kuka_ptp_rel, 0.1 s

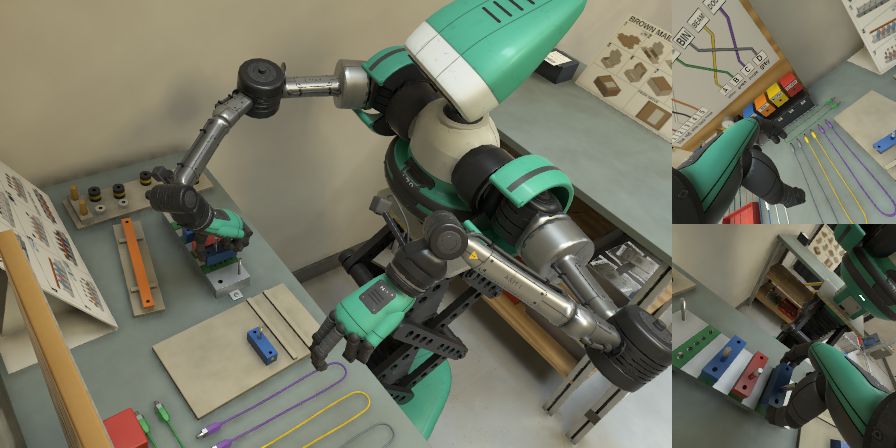R joints 97 20 -102 65 118 -109 -140, 477 -114 924, 1 0 -100, -99 -11 -1, 65, tips 15 7 124, 24 88 125, 6 87 126, -10 43 56, -22 42 51. L joints 105 80 -73 124 77 -85 49, 453 295 1122, 1 -1 -100, -99 -11 0, 80, tips 15 1 124, 24 -94 125, 7 -94 125, -10 -40 66, -22 -40 59. Torso joints 260. Base. Camera 800 638 1801, -46 -57 -68, -85 50 16

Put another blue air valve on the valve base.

R: PTP_REL {A1 0.00, A2 -0.22, A3 -0.09, A4 -0.02, A5 -0.18, A6 -0.06, A7 0.00}
R: GRIP(50.3)
L: GRIP(79.6)
